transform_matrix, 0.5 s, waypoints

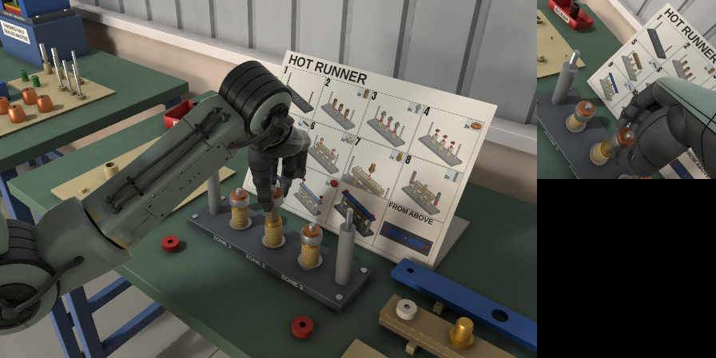R 478 237 124, 0 0 -100, 51 86 0, 26, tips 20 33 148, 32 78 150, 8 78 149, -13 51 67. Base. Camera 341 -407 597, 16 81 -56, 98 -20 -1
matrix: -0.857 0.515 -0.003 0.478 0.515 0.857 0.001 0.237 0.003 0.000 -1.000 0.124; gripper: 0.026; thumb: 0.020 0.033 0.148; index: 0.032 0.078 0.150; middle: 0.008 0.078 0.149; ring: -0.013 0.051 0.067
base: 0.000 0.000 0.000

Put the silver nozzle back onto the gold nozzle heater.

matrix: -0.857 0.516 0.000 0.479 0.516 0.857 0.002 0.237 0.002 0.002 -1.000 0.088; gripper: 0.011; thumb: 0.023 0.063 0.138; index: 0.028 0.061 0.144; middle: 0.008 0.064 0.143
base: 0.000 0.000 0.001
